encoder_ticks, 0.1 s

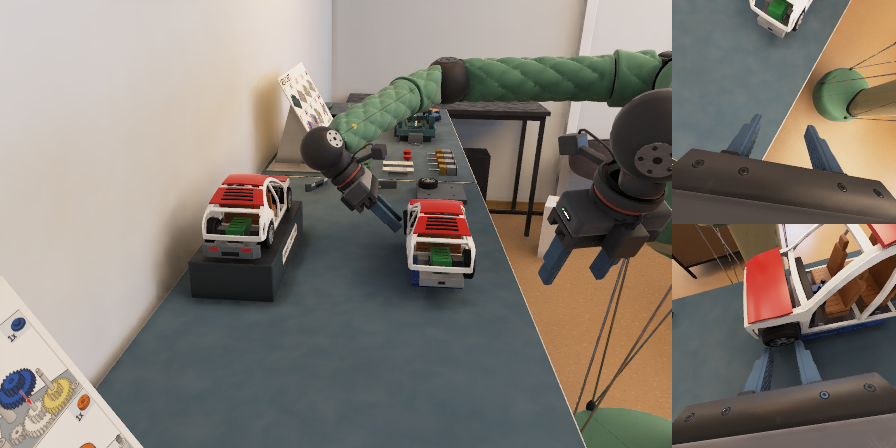R joints 89 -2 -99 72 -49 103 63, 640 256 906, -69 -16 -71, -22 97 -1, 30. L joints 101 125 -87 129 114 -88 -53, 337 632 1025, 22 -38 -90, -87 -50 0, 60. Torso joints 603. Camera 418 1312 1336, 29 -88 -38, -95 -32 1
3057,2020,925,2866,1488,3220,2766,30,3200,3465,1057,3520,3341,1047,1445,60,603

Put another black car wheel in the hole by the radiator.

3057,2021,925,2869,1488,3219,2767,30,3200,3465,1057,3520,3341,1047,1445,60,603
